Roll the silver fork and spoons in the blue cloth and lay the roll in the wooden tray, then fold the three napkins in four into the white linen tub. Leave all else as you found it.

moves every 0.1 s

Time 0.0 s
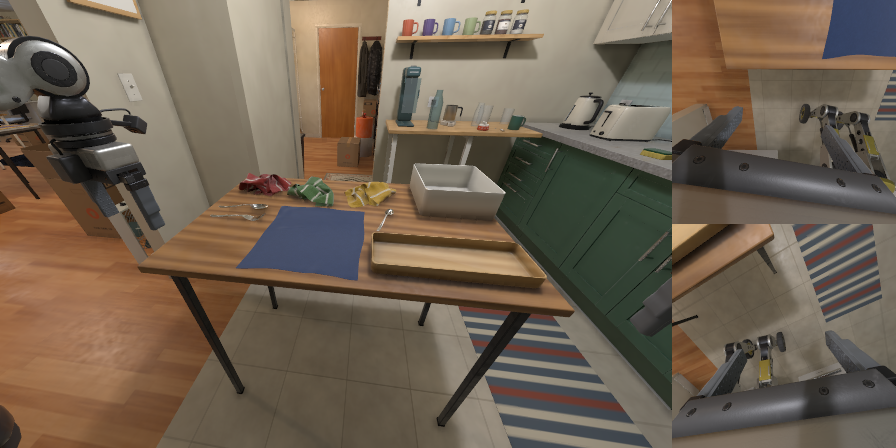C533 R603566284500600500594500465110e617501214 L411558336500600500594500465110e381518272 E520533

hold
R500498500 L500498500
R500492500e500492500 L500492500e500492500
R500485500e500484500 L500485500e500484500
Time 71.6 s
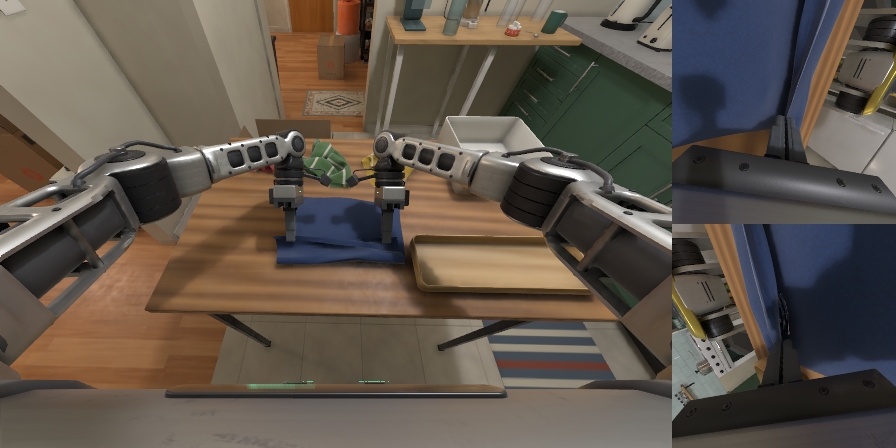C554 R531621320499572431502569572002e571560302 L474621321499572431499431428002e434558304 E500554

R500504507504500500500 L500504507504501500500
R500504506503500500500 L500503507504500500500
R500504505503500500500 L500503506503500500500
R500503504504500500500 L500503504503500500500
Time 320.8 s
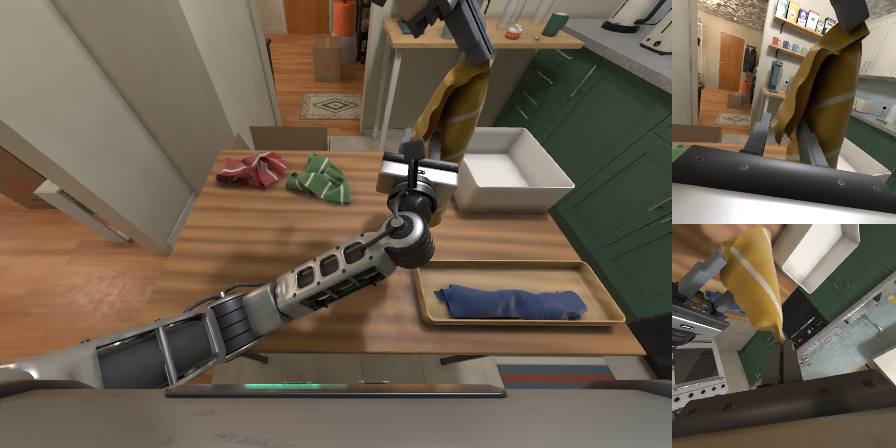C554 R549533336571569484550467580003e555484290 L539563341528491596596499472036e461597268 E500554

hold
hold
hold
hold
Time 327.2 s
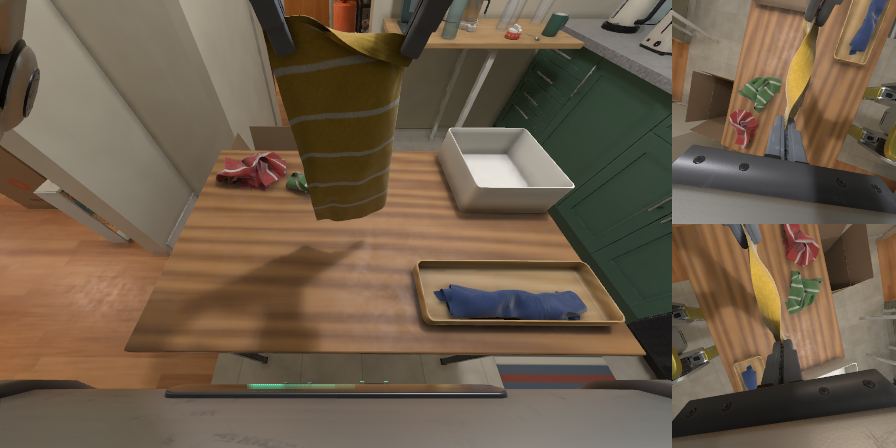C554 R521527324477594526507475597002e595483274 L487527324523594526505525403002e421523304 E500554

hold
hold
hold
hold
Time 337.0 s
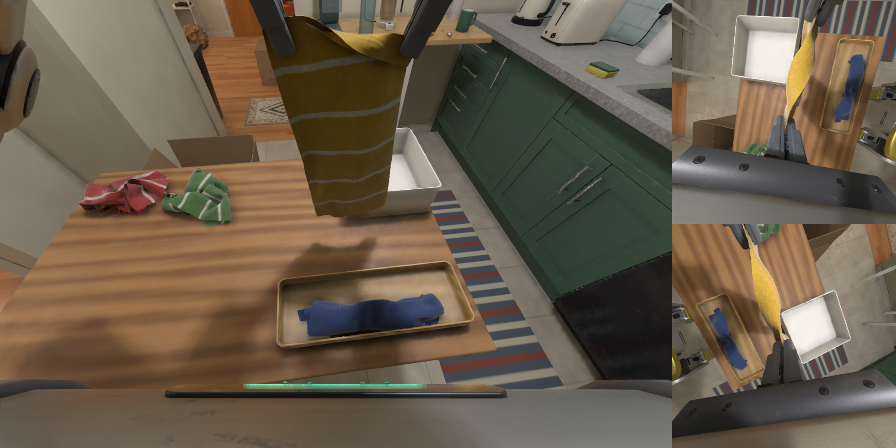C554 R521527324477594526507475596002e596483274 L487527325523594526505525403002e421523304 E500554

L501499499
hold
hold
hold
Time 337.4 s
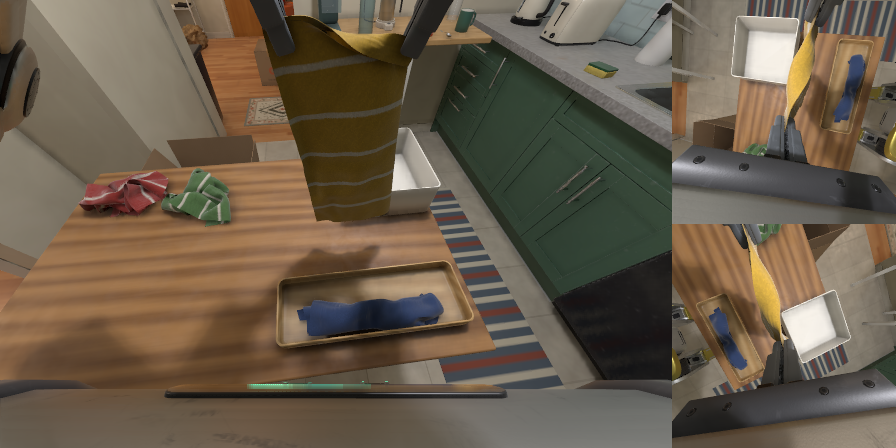C554 R521527325477594526507475596002e596483274 L487527324523594526505525403002e421523304 E500554

hold
hold
hold
hold
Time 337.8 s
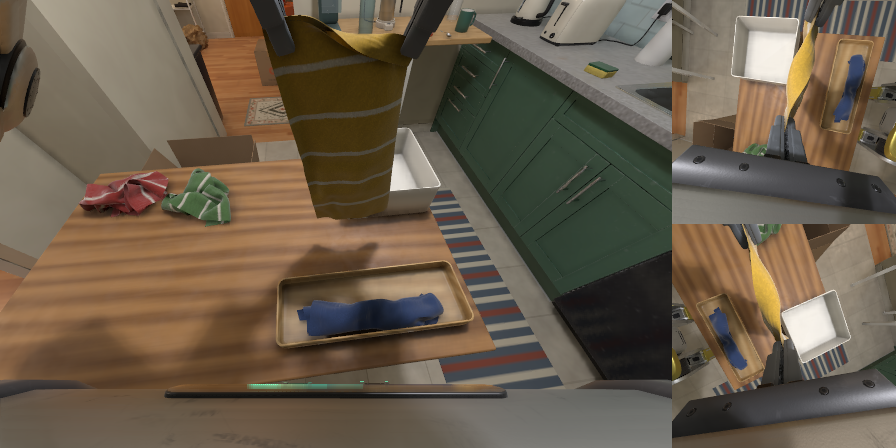C554 R521527325477594526507475596002e595483274 L487527325523594526505525403002e421523304 E500554

hold
hold
hold
hold
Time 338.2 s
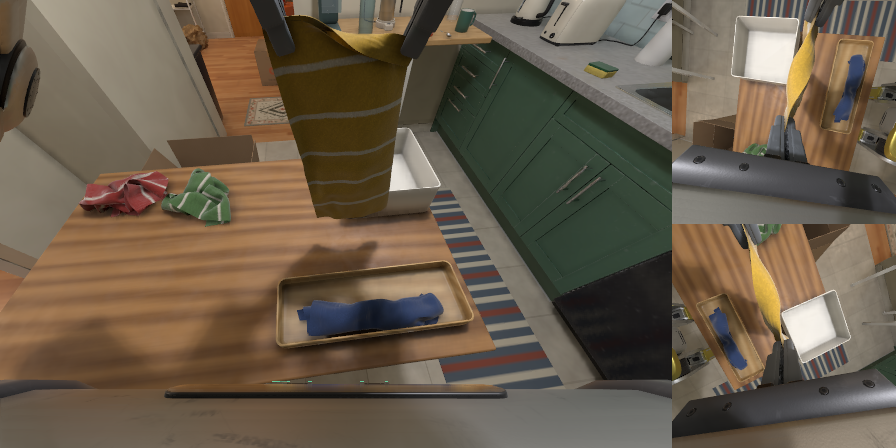C554 R521527325477594526507475596002e595483274 L487527325523594526505525403002e421523304 E500554

hold
hold
hold
hold
R518498503501499500500 L517495502501499501500e510485501
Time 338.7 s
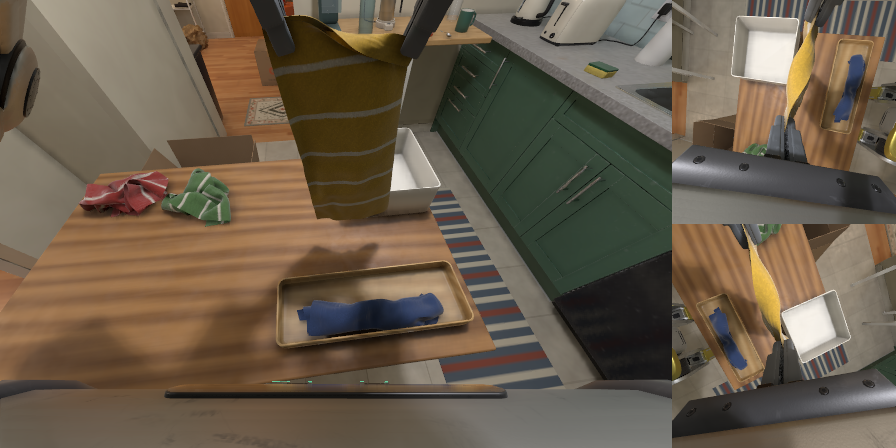C554 R521527325477594526507475596002e595483274 L487527325523594526505525403002e421523304 E500554

R535496506502498499500 L534491505501497501500e521471501
R543496507502497499500 L542490506502496501500e525465499
R539496509501497498500 L539491507502497501500e524466496
R534496510501498498500 L534491507502497501500e524466493
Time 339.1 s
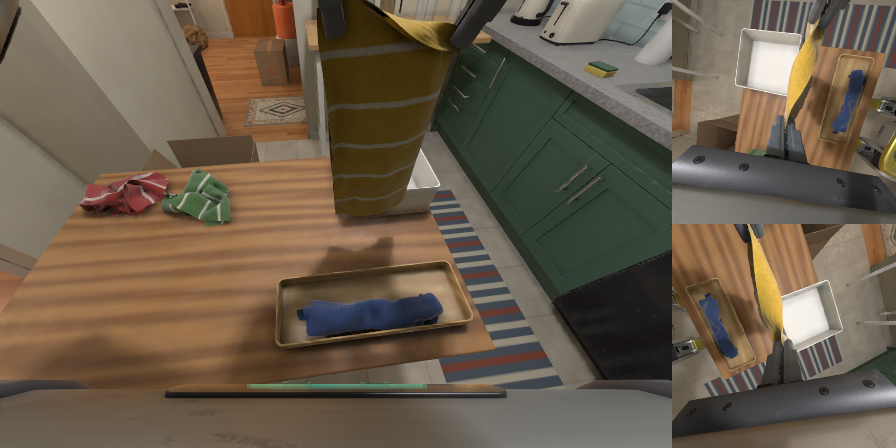C554 R536525328476593528503472596002e605489269 L503523327520594529509527404002e430509304 E500554

R532497510502498498500 L531491508502497500500e524469492
R530498511502498499500 L529492507502496500500e523475492
R526498511502497499500 L525493507502496501500e524483494
R521498512502497498500 L520495508503497501500
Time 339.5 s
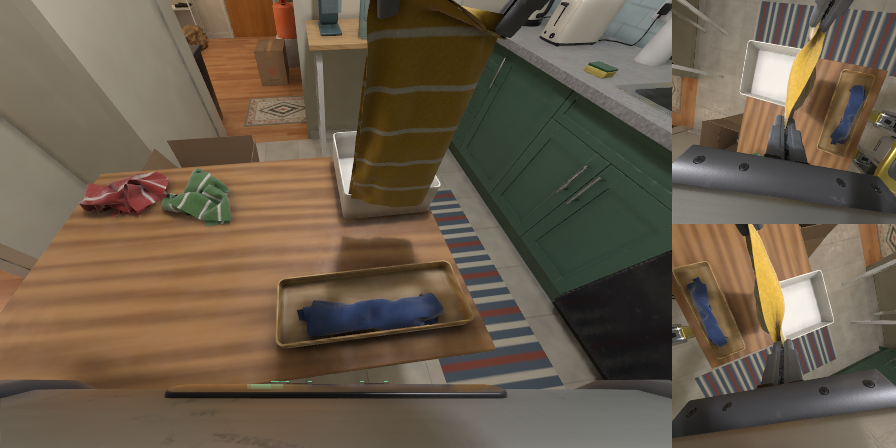C554 R549524332477593530500470595002e610493267 L515520330517593532514530406002e441498301 E500554

R517499512502498498500 L516496508503497501500
R511499512502498498500 L511497507502497501500
R506499512502498498500 L506498507502497501500
R502500515503499499500 L501499511502498501500
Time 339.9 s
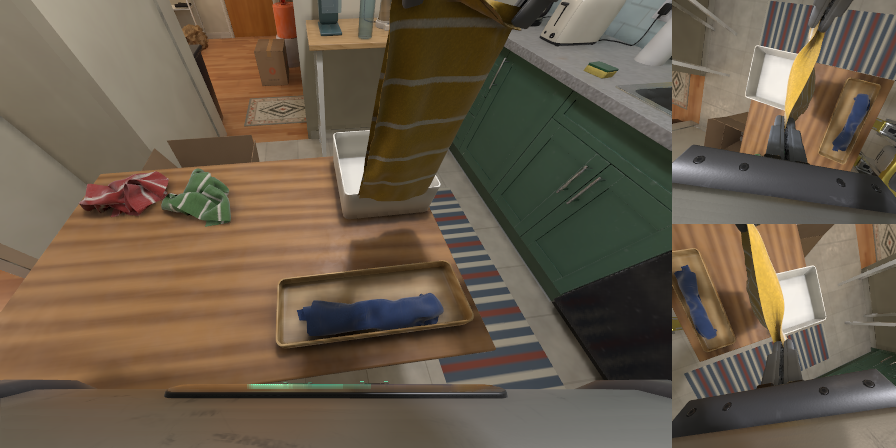C554 R554524337478592531495467594002e610494268 L521518333514592536517534407002e448497300 E500554

R499501519503500499500 L498500516502499501500
R497501524503500499500 L496500523503499501500
R496501528503501500500e488496513 L495501528503499501500
R496501528504501500500e487496512 L495501529503499500500
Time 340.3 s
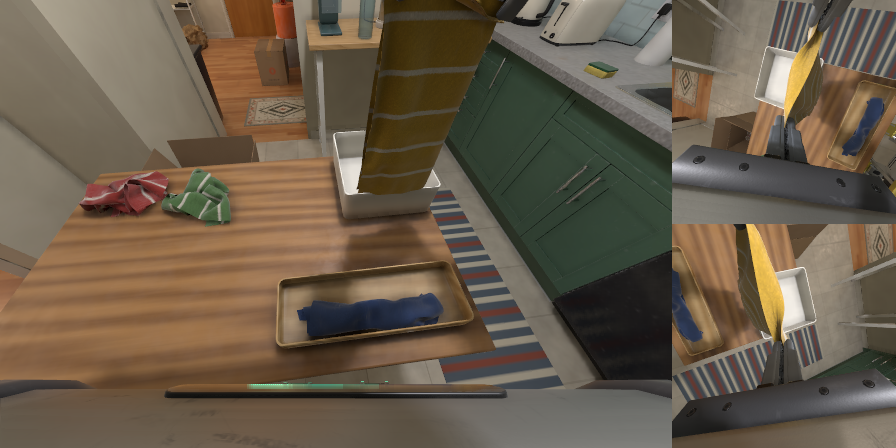C554 R553524347479591535496463593002e607494272 L520519342512591539518537409002e450497300 E500554

R497502526e488498512 L496502528503499500500
R498503521503500499500 L496502523503500501500
R498503516504501499500 L497502517503500501500
R499504508 L498504509
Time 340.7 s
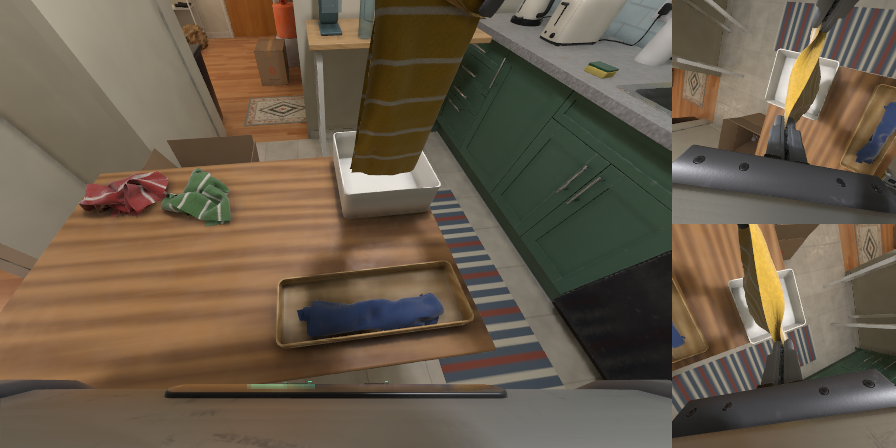C554 R552525356480590539496459591002e603493277 L519519352511590543518541411002e452499300 E500554

R500506503 L499507503501500501500
R501510501500500499500 L500510501
R501514501 L500513501500500501500
R500517500 L499517500
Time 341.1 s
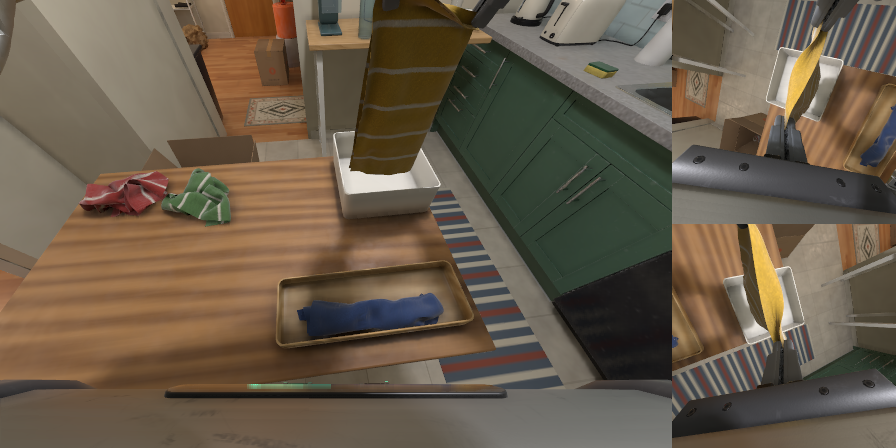C554 R552529357481590540496458591002e603495277 L519524353510589544517542411002e452501302 E500554

R500519500500500499500 L499519500500499501500
R500521500 L499521500e496507504
R500524501500500499500 L500523501500500501500e495507503
R500525500e503505500 L500525500
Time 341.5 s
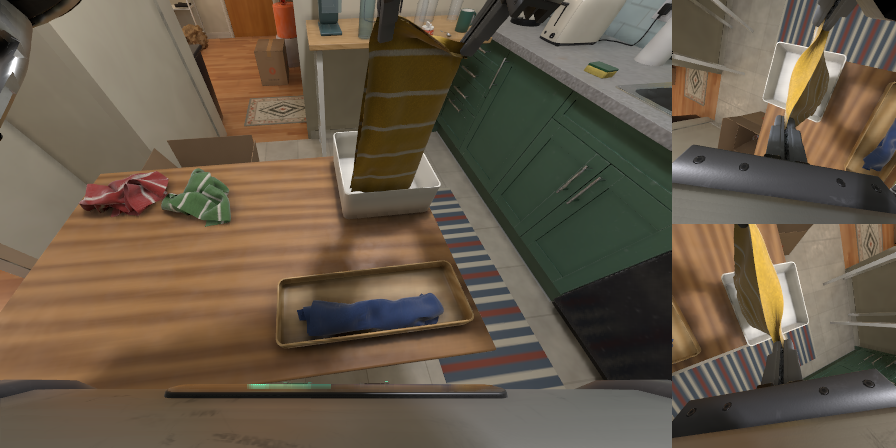C554 R552538357482590540496458591002e605498278 L518533353508589544517542411002e450504303 E500554

R501524500501500499500e503504500 L500524500499500501500
R500515500 L499515500
R500506500500499499500
hold
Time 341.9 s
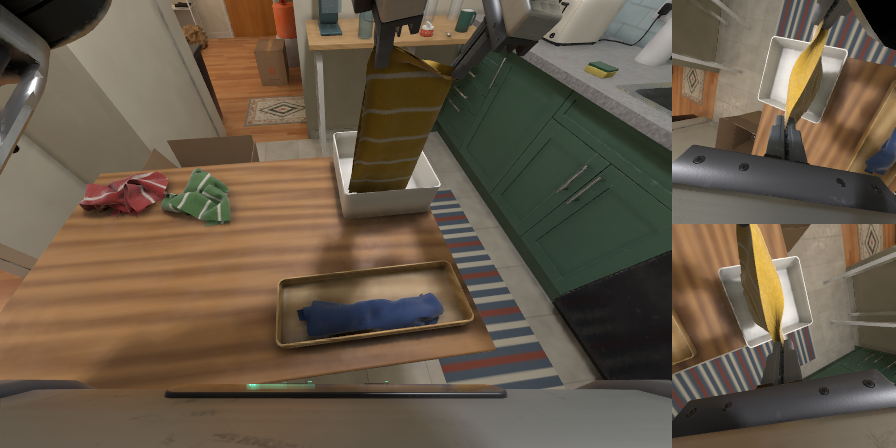C554 R552545357482590541495458591002e606499278 L518540353508590543517542411002e449507304 E500554

hold
hold
hold
hold
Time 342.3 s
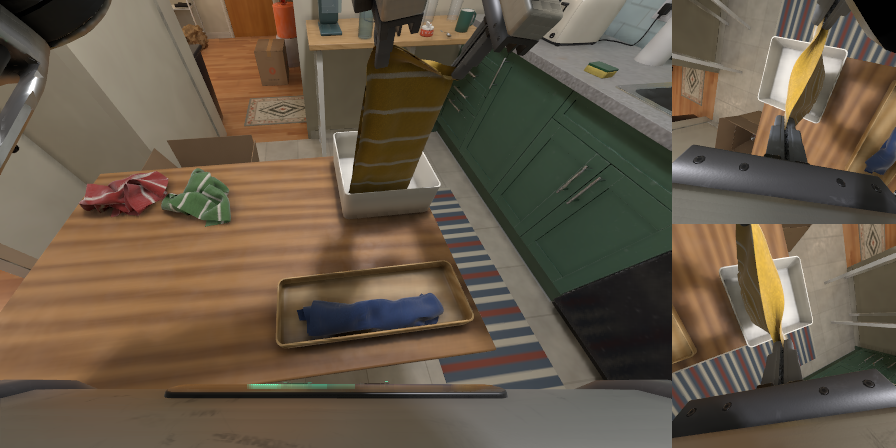C554 R552545357482590540494458591002e606499278 L518540353508590543517541411002e449507304 E500554

hold
hold
hold
hold
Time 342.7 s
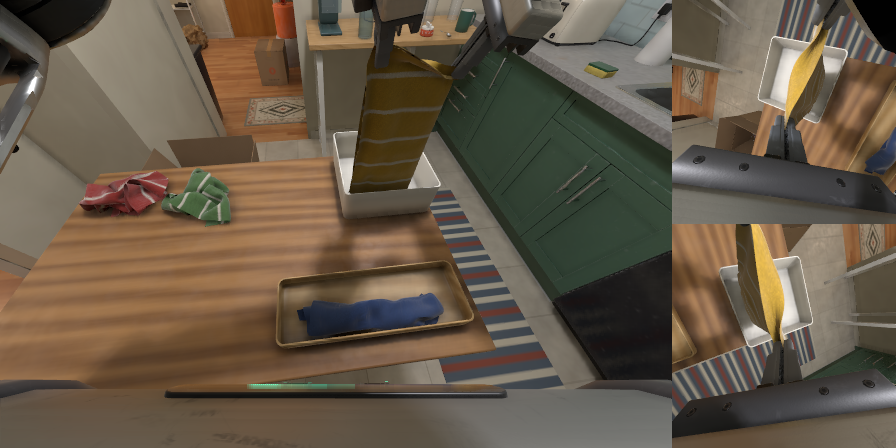C554 R552545357482590540494458591002e606499278 L518539353508590543517542411002e449507304 E500554

hold
L500500500
hold
R501501500
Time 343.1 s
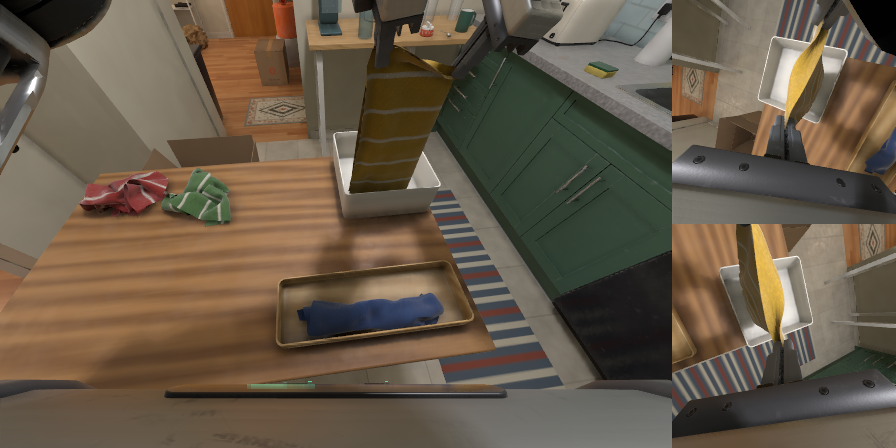C554 R552545357482590540494458591002e606499278 L518539353508590543517542411002e449507304 E500554

R504504498 L503504498
R507508497500501500500 L506508496501500500500
R507511497 L507510497
R505511499 L505510499
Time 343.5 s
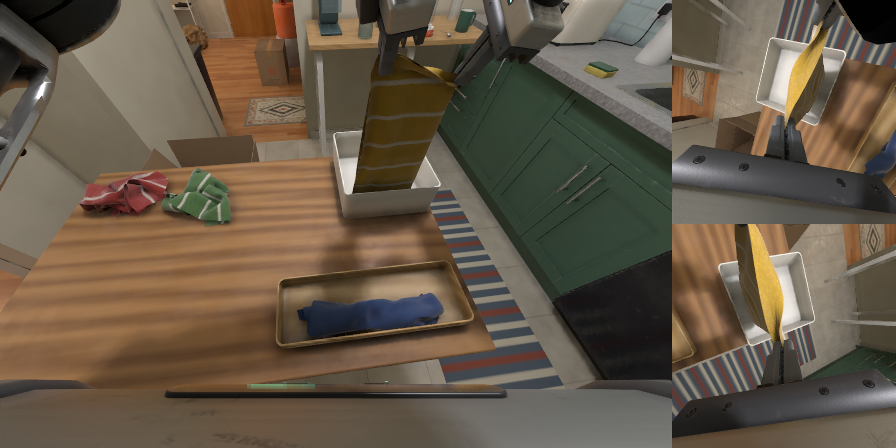C554 R554548356483590541495458591002e608501277 L520542352508589544517542411002e450508305 E500554

R502511502 L502510502
R500511505501500500500 L499511505501500500500
R499512509 L498511509
R499512511501500500500 L498512511501500501500
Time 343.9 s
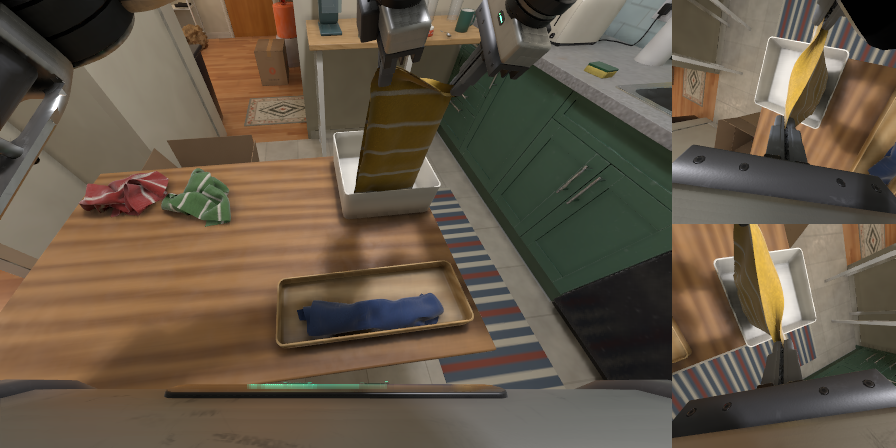C554 R554553358483589541495457590002e608503279 L521547354508589545517543411002e450511306 E500554

R499513513503500500500 L498512513503500501500
R499513514504501500500 L499513514504499500500
R498514514505501501500 L498513515505499500500
R498514516505501501500e496503506 L497514516505499501500
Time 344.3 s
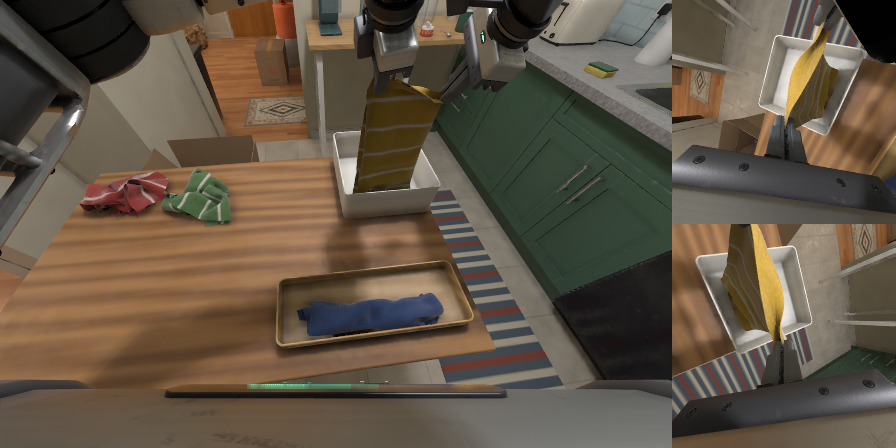C554 R554558364482587546497453588002e607505281 L520553360506587549517547414002e450514307 E500554

R499515517505500500500 L497515518505499501500
R499515518505500500500 L498516519505499500500
R498516518504501500500 L497516520505500500500
R498516519505501501500 L497515520505500501500
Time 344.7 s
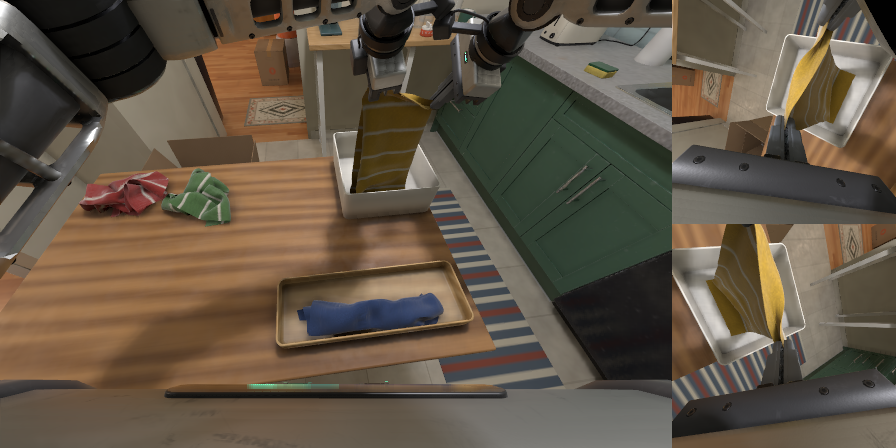C554 R553565372482584552497447585002e604508285 L519560368505583555517554417002e451519307 E500554

R498516519505501501500 L497515520505499501500
R498516518505501500500 L498515519505499500500
R498515518505501500500 L497515519505499500500
R498514518505500500500 L497514519505499501500e506507500
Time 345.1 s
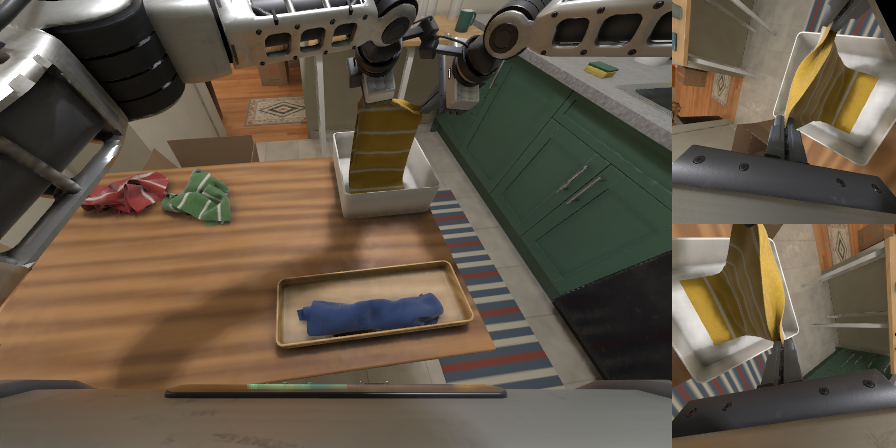C554 R552572380482580558499441581002e601512290 L518566377504579561518559422002e453523308 E500554

R499514517504500500500 L498515517504500501500e506507500
R499515516504501500500 L498514517504500500500e507508501
R498514516504501501500e490507509 L497514516504499500500
R498513516504501501500 L497513516504499501500
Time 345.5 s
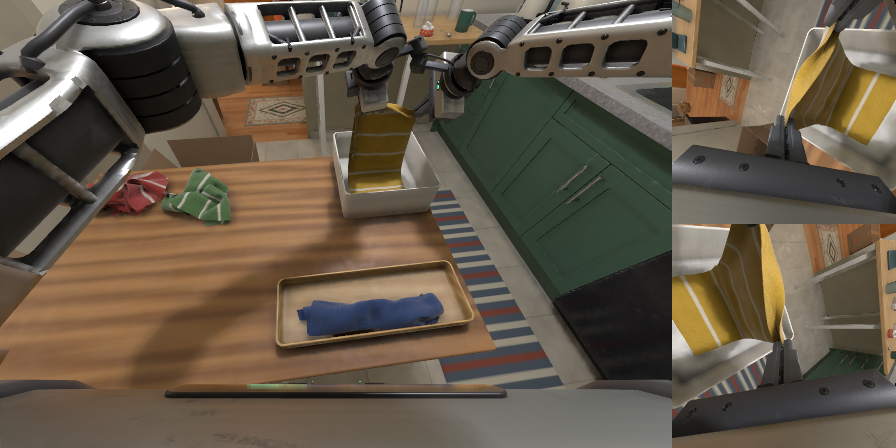C554 R551578387482576562500437577002e597516294 L517572384503576565518564425002e456526308 E500554

R498513516504501500500 L498513516504499501500
R498514516504501500500 L498513516504499500500
R498514516504500500500 L498514516504500500500
R498513516504500500500 L498513516504500500500
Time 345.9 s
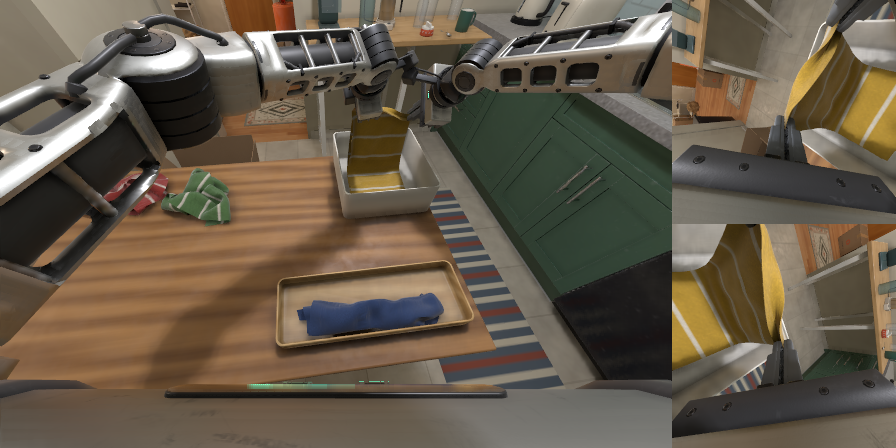C554 R550584394482572567501432574002e593520298 L516578391502572570518568429002e460531307 E500554

R499513516504501501500 L498513515504499501500
R499513515505501501500 L498512515504499501500
R499513515505501500500 L498512515504500500500
R498512515504501500500 L498512515504500500500
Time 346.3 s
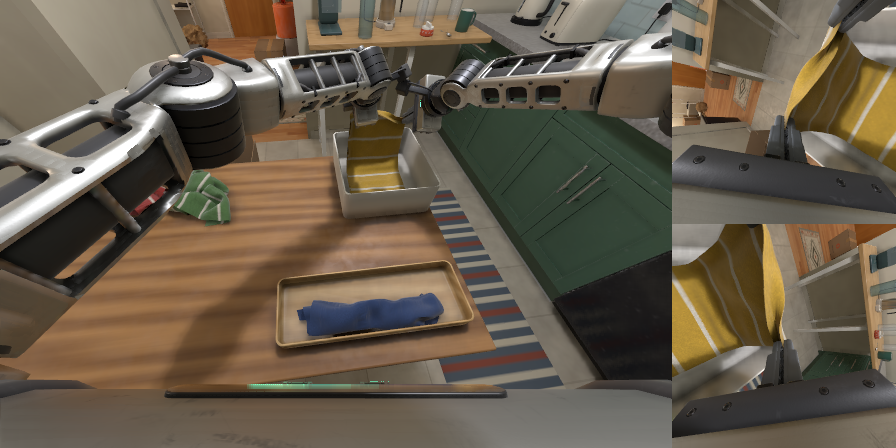C554 R549589401482568571502428569002e588526301 L515584398501568573518572433002e465536306 E500554

R499507510 L498508510
R501503503501500500500
R500500500
L500499500501499500500
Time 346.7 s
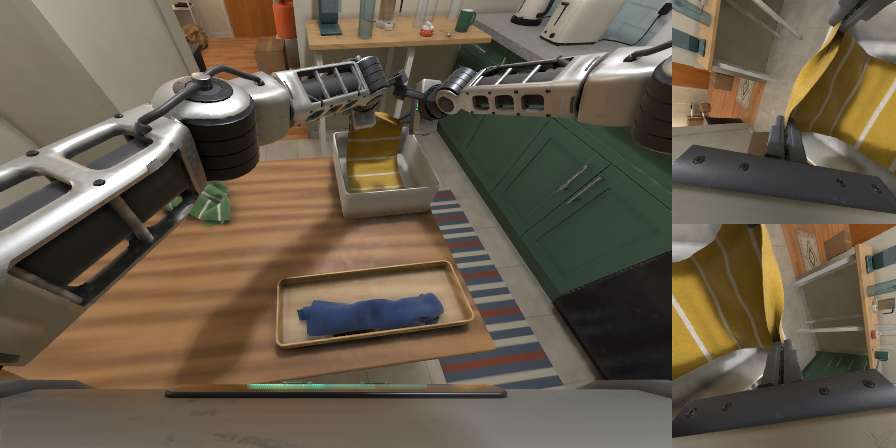C554 R549591403482566573502426568002e586529302 L515586400501566575518574435002e468539305 E500554

hold
L500500500500500500500
hold
hold
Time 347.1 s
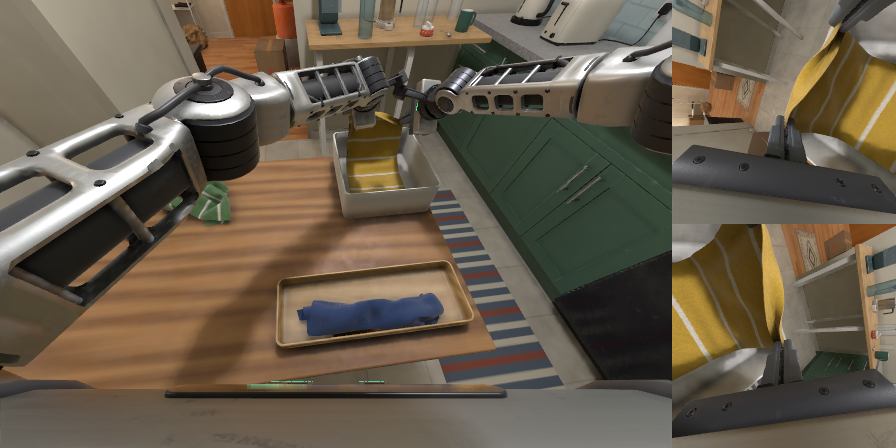C554 R549591403482566573502426568002e586529302 L515586400500566575518574435002e469539305 E500554

hold
R500503494496500499500 L499503493496500500500
R500506489492499499500e500496500 L499507485492501499500
R499508487491498499500 L499508482491501499500
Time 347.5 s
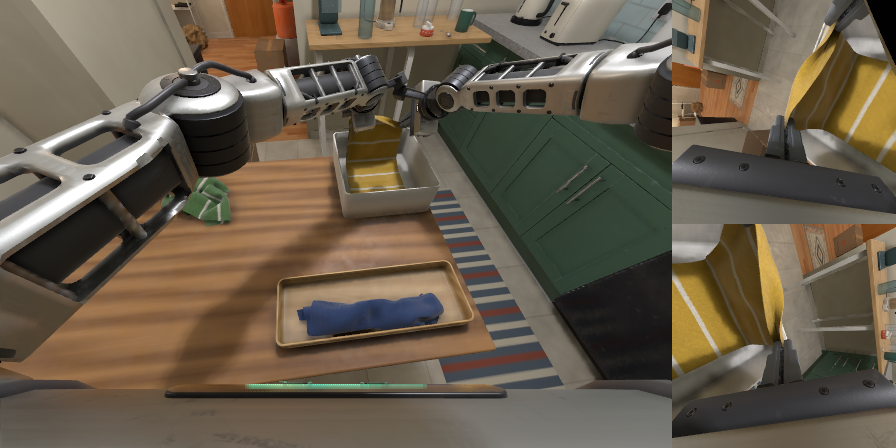C554 R549593400482572567501432573002e586528302 L515588396502571570518569430002e466538306 E500554

R499509486491498499500 L499508483491501499500
R500509486491499499500 L500509484491501499500
R501509486491499498500 L500510483490502499500
R501509486491498498500 L500510483490501499500
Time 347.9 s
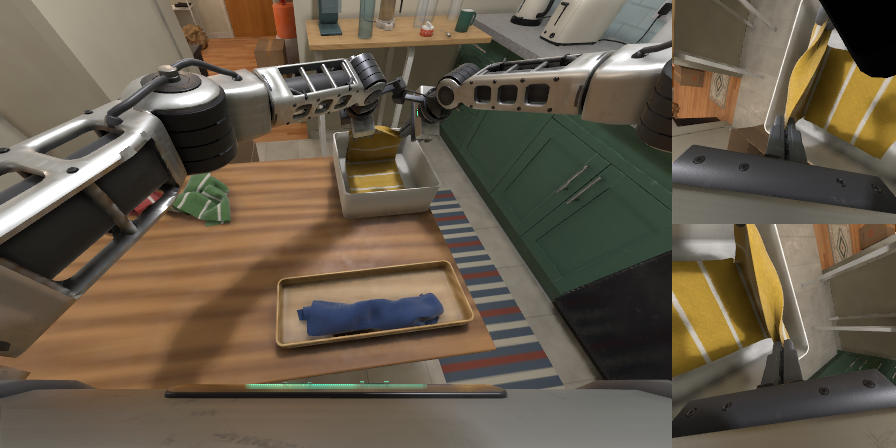C554 R549597394482580557498442581002e587528301 L515592389504580560518558421002e461538307 E500554

R501509487491498499500 L501509484491501499500
R503509487491499499500 L502510484491501499500
R502509487491499499500 L502511484491501499500
R502509487491499499500 L502511484491501499500
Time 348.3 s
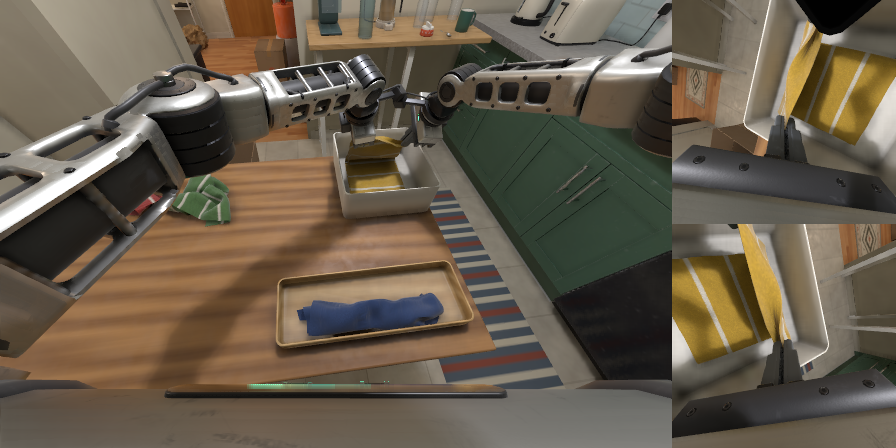C554 R549601389482587545496453588002e588530301 L516596382506587549517547413002e460540307 E500554

R502510487491499498500 L502511484491501499500e499500500
R502510488492499498500 L502511485491502499500
R501510488492499499500 L502510486492502499500
R501509489491499499500 L501511486491501499500
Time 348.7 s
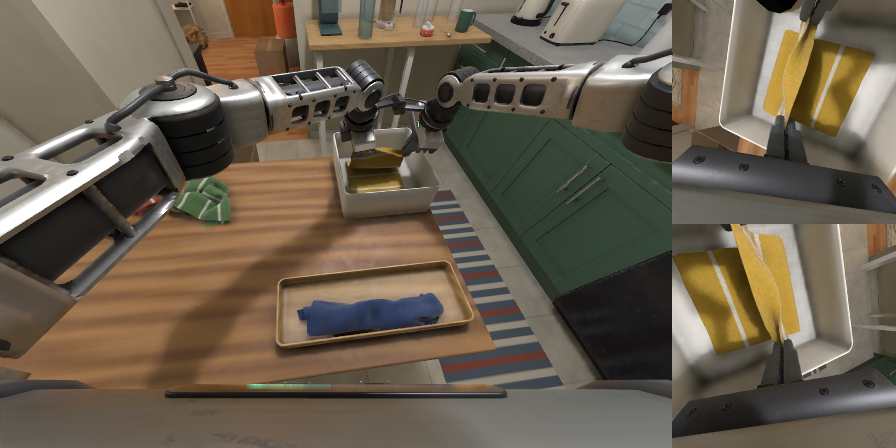C554 R550605383483593534494465593002e587531302 L517601376508593537516535408002e459541307 E500554

R501509490491498499500 L501511487491501499500
R501509490493498499500 L501511489493501499500
R501509491495499499500 L501511490494501499500
R502508492495500499500e496500502 L501511490495501500500
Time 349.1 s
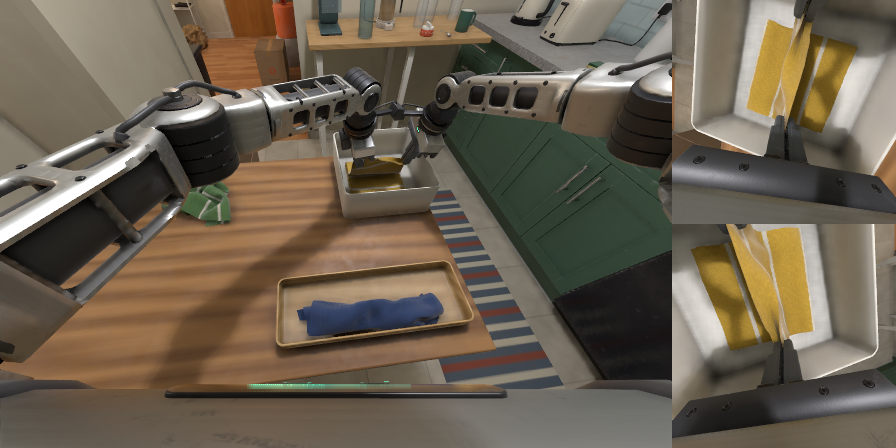C554 R550609379484596524492475596002e585533302 L517605371510596527515525404002e460543307 E500554

R501509492495500499500 L502511490495500500500
R501509493495499499500 L501511491495500500500
R501509492495499499500 L501511491495501500500
R501509493495499499500 L501512491495501500500
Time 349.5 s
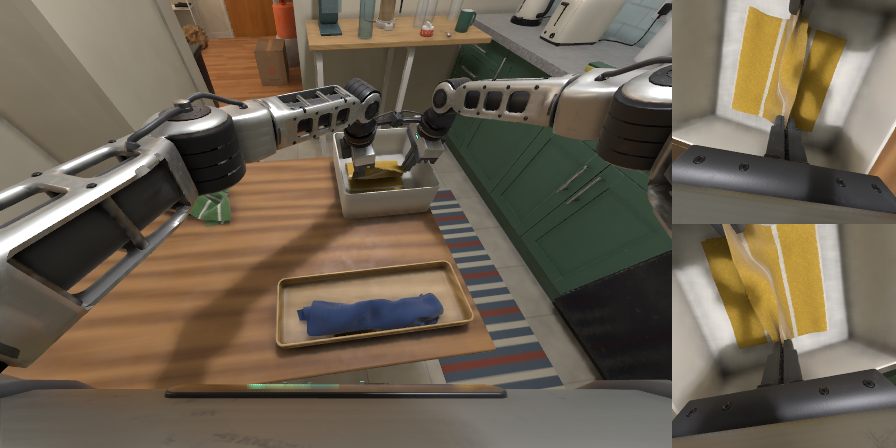C554 R551613376485597516491482598002e583535303 L518610367510597520514518403002e461546306 E500554

R501509493495499499500 L501512491495501500500
R500509493495499499500 L501512493495501499500
R501509494495500499500 L501511494495500499500
R501510495495499499500 L500512494494500500500
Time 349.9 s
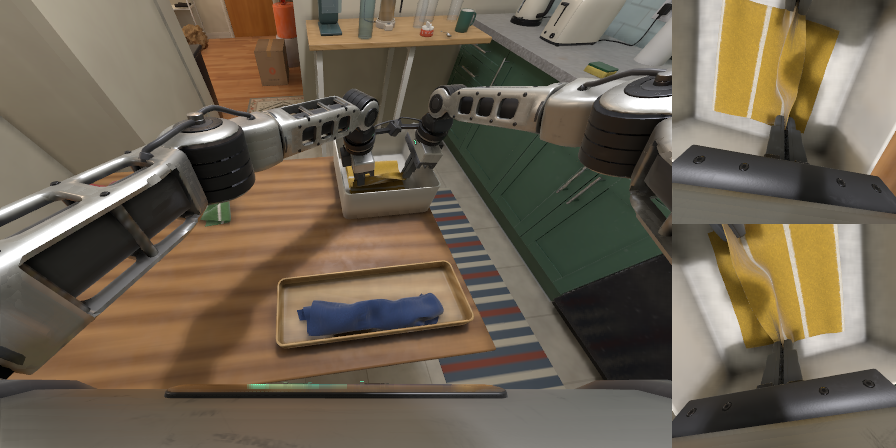C554 R551617373486599509490490599002e581537304 L518616364511599512514511402002e464548305 E500554

R500508495495499499500 L501511494495501500500
R500505497 L500507497
L500502499499500500500
L500500500
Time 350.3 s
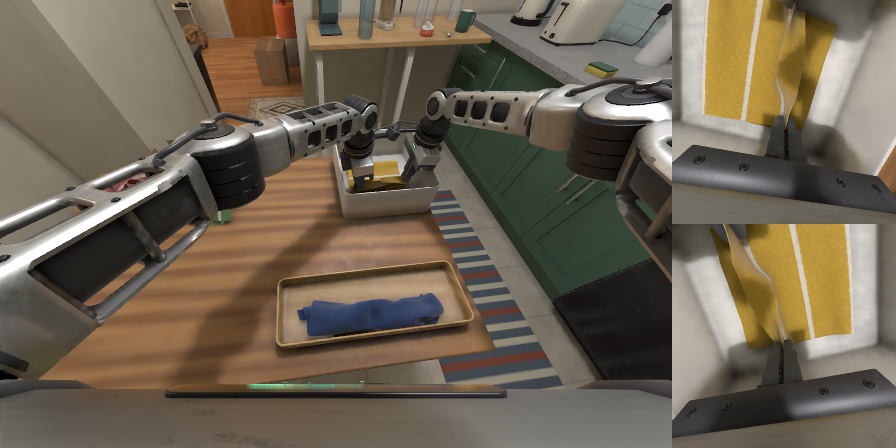C554 R551619372486599505489493599002e579540304 L518618363511599508513507401002e467550303 E500554

hold
hold
R500500498500500499514 L500501498500500500515
R501500495500500499528 L500501497500500500513
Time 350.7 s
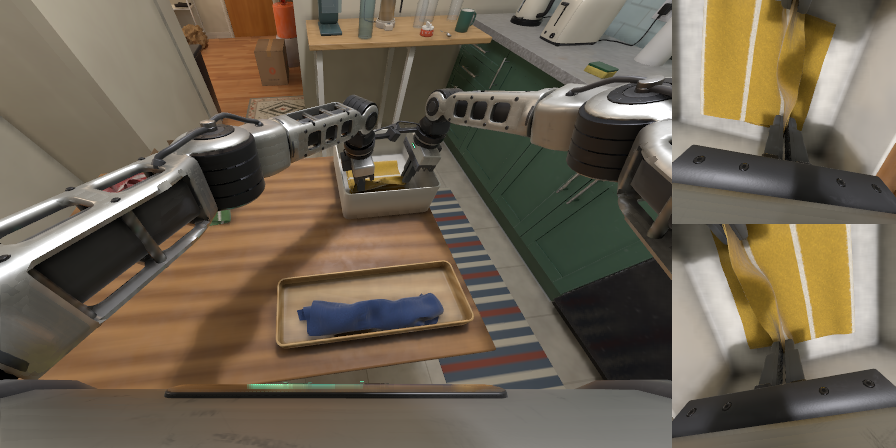C554 R551619371487599505489493599021e579539304 L518618362511599508513507401017e467550303 E500554

R502499494 L500501496
R502499495500500500503 L501500495500500500503
R501499495 L501500493499500500500
R500498495499500500503 L501499492499500500503
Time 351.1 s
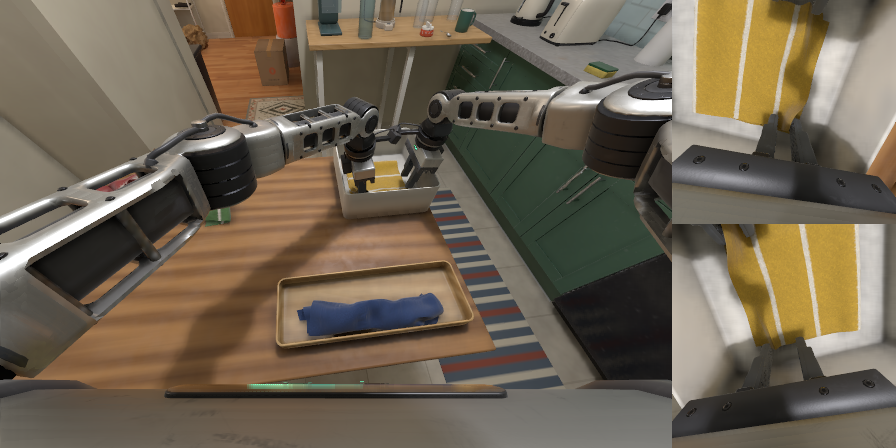C554 R552618369487599505489493599037e582538303 L518618360511599508513506401021e464550304 E500554

R500496496 L502498490499500500500
R501495496499500500504 L501497489498500500504
R501495496 L501496491
R500494496499500500500 L501495494499501500500
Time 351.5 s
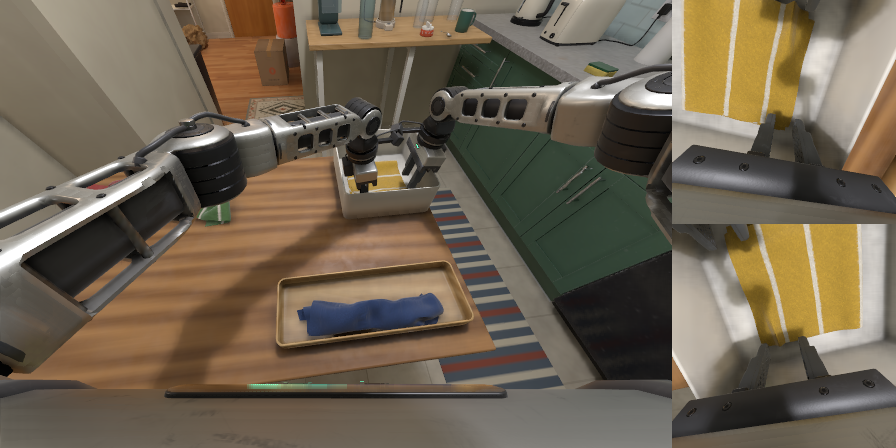C554 R552616367487599504489494599041e584536303 L519617356511599506513505401025e460550305 E500554

R500492496 L500493497
R500488497 L499490499500500499500
R500484497501500501500e507486497 L499485500501499499500e491490504
R499480497 L499481501502500499500
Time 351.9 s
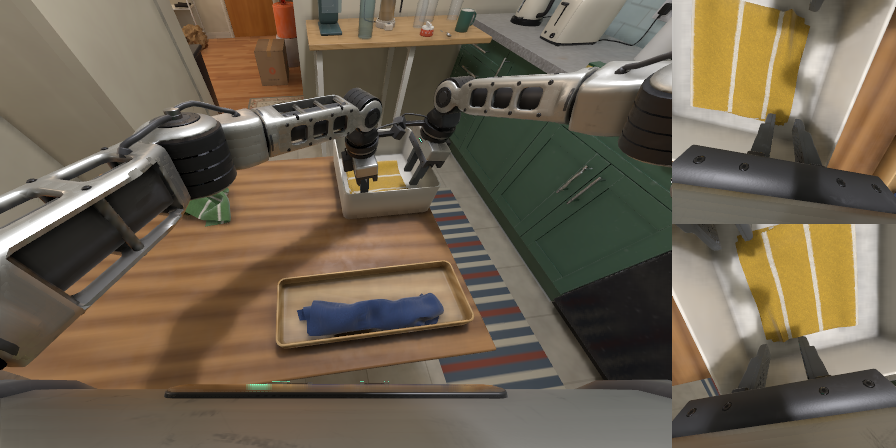C554 R552610366487599505489494599041e587532302 L519611356512599507513506401025e457548306 E500554

R499478497 L498478501
R499477497501500501500 L497477501501500499500
R499477497502500502500 L496477501502499499500
R499477498502501502500 L495476501504499499500
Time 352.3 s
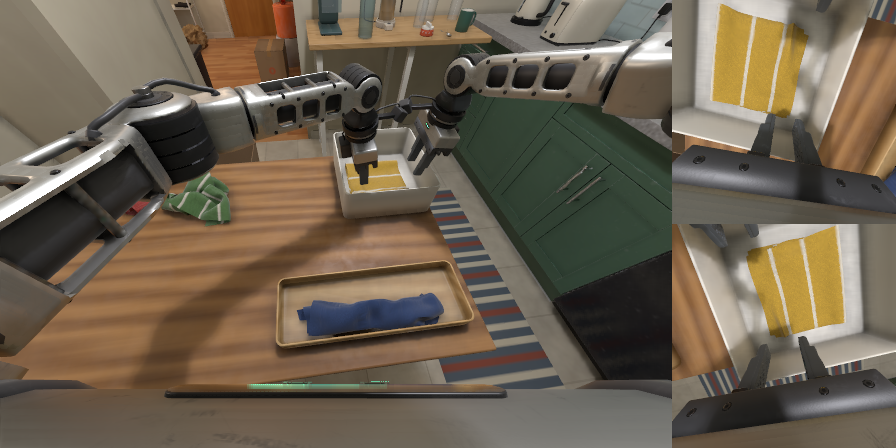C554 R551600365485599507489491599041e590526300 L517601356513599510513508401025e452543308 E500554

R497475498503501503500 L493474502504499498500
R496474498503500503500e509485493 L491473503503500498500
R496473498503500503500e507483493 L490472503503500498500
R496472498503501503500e507487494 L489470503504499498500
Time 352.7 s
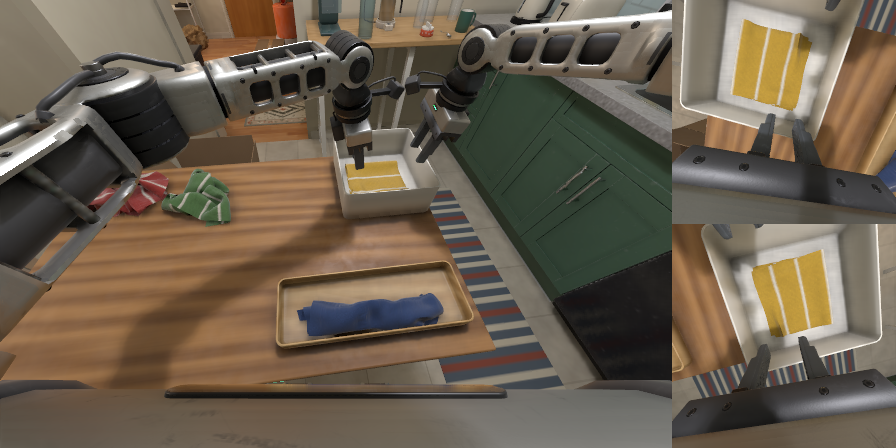C554 R550589364481597512491486599041e594520297 L513590357516597516514514402025e445538309 E500554

R496471498503501503500e507487493 L486469503504499498500
R496471499503500502500e505488494 L486469504503500498500
R497482499 L491481503
R499494500500500501500 L497494501
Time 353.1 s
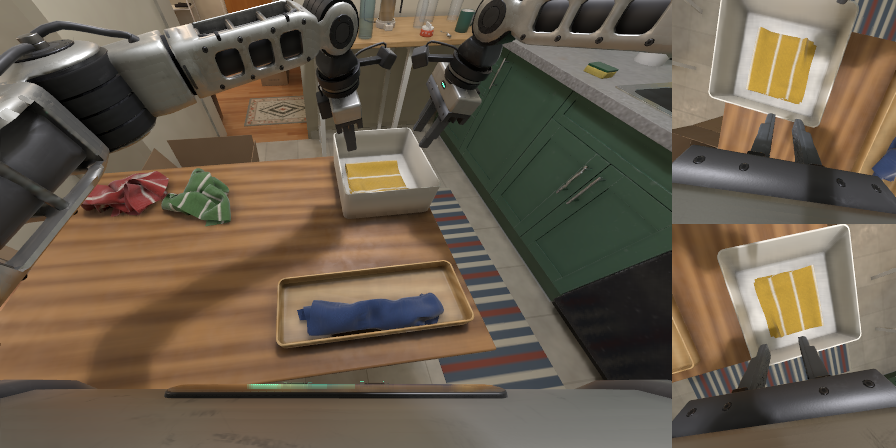C554 R548579363479597515491483598041e597516294 L509579358518596520515517403025e438533309 E500554

hold
R500501500
R499500498 L498500499500499500504
R495497494499500502500 L486500496499494500500
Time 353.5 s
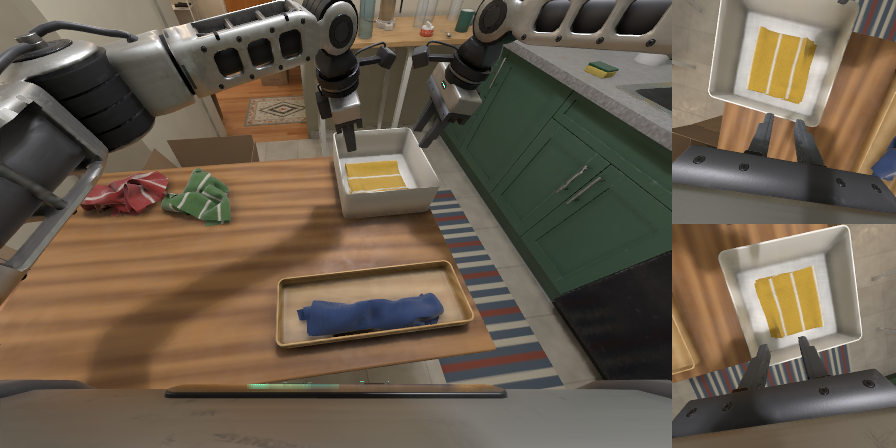C554 R548579363478596514492483598041e597516294 L508579358518596520517517403029e438533309 E500554

R491493489499500505500 L473500493497489500500e475498497
R488491486499500506500 L466500491496487500500e470498495
R488492485498500506500 L466500490496487500500e471499494
R489493485498500506500 L467500491496487500500e473500493
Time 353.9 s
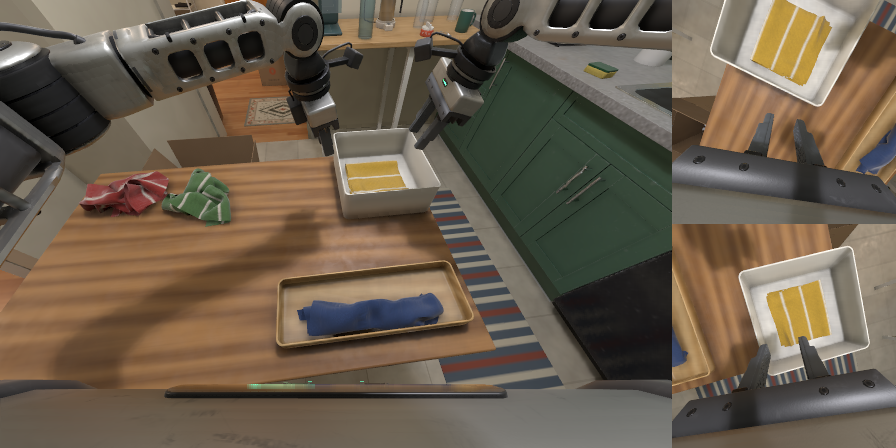C554 R543576357469594512493485599041e600515291 L494580354515597518535512407029e426532307 E500554

R488493486498499506500 L468500492496487500505e474500493
R488493487499499507500 L468500492497487500500e474500491
R488494487499500507500 L468500492496487500500e476500491
R488496487498500506500 L469500492496487500500e478500490
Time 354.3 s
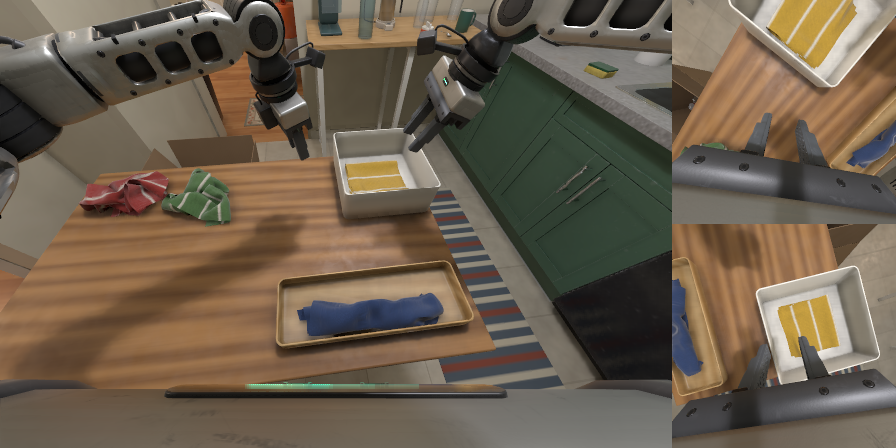C554 R538573351460591511494486599041e603516289 L480579351512598515553507415034e415532303 E500554

R488496488498500506500 L470500493496488500500e479500490
R487497488498499506500 L470501494496488500500e480500490
R488498488498499506500 L470500495496487500504e481499489
R488499489498499507500 L470501495497486501500
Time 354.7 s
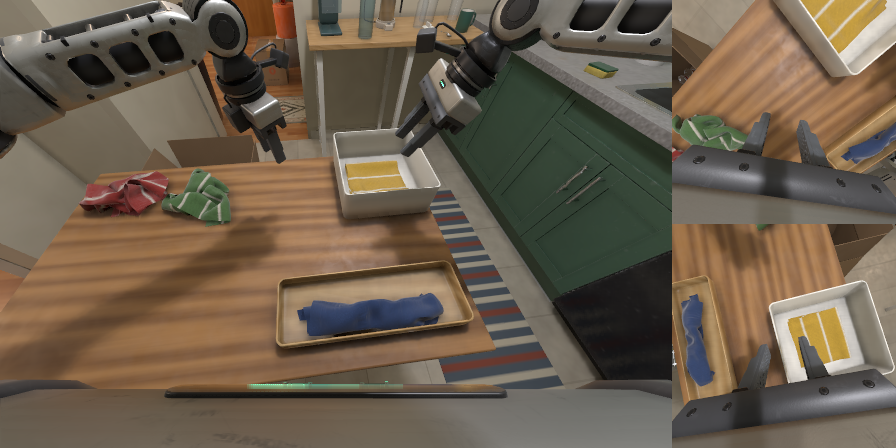C554 R533572346452587508494488599041e605517287 L467580348509599512568502427038e406532298 E500554

R487499489498499507500 L471501496497486501500
R487499489498499507500 L471502496497486500500
R487500489497499507503 L471502496498486500500
R488500489497499507500 L472503496498486501500
